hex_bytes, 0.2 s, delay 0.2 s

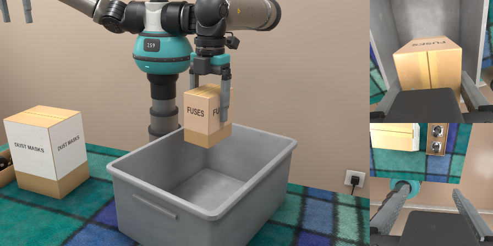R -505 77 1042, 0 100 0, -92 0 39, 80. L 54 267 724, 0 100 0, -78 0 63, 70. Camera 1284, 0 38 93, 100 1 0

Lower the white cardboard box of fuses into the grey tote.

8008008008008008000007FC7F6933800800800408
